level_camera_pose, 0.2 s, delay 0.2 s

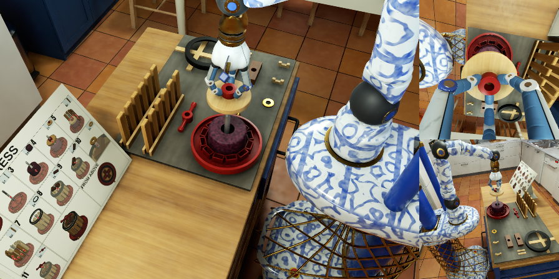R 49 681 692, 0 100 -2, -75 1 66, 31, tips 0 -23 146, 21 13 146, -20 12 146. Base. Camera 938, 0 79 62, 100 0 0
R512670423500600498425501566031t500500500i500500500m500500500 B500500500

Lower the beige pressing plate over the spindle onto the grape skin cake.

R512675423500600498425501566017t500526487i472479480m528481481
